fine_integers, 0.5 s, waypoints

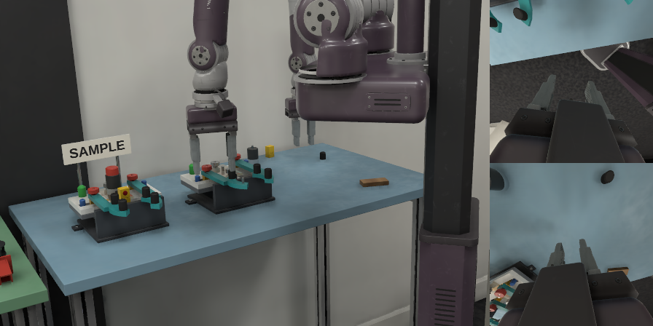R 269 -398 90, 1 1 -100, -86 -51 -1, 32. L 300 181 180, 1 0 -100, -87 -50 -1, 60. Base. Camera -185 1296 527, 34 -90 -27, -94 -34 -5
26901,-39839,8978,-27235,15440,-55,3161,29971,18052,18022,-27180,15717,-152,5980,0,0,0

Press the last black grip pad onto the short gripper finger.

24249,-52468,5244,-27822,14635,-152,3161,29987,17955,18025,-27180,15715,-135,5981,3,-1,-1
